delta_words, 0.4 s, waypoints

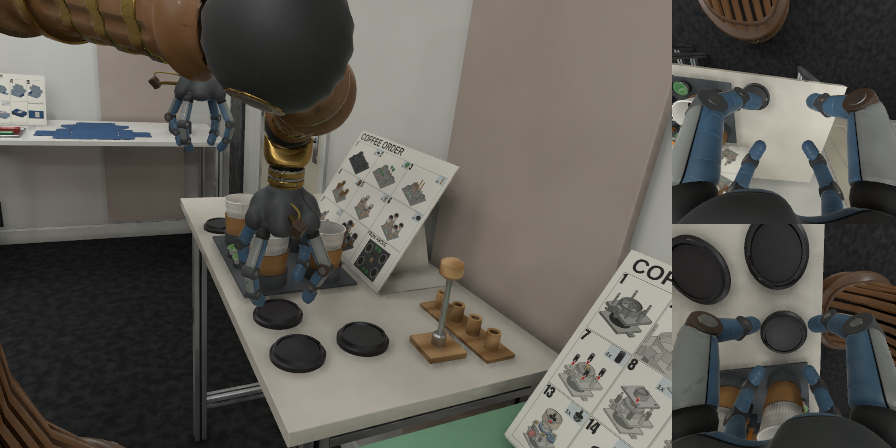R -65 388 779, -1 100 1, -88 -1 48, 97, tips 0 -58 178, 58 0 179, 0 58 179, -58 0 179. L -329 245 1267, 1 100 0, -97 1 24, 92, tips 0 56 179, 56 0 179, 0 -56 179, -56 0 179. Base. Camera 453, 3 33 94, 100 -9 0

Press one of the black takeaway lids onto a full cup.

R down 11 tipaway 0 close 1t500500500i500500500m500500500r500500500 L right 0 tipaway 0 open 1t500501499i499500499m500500499r501500499 B500500500
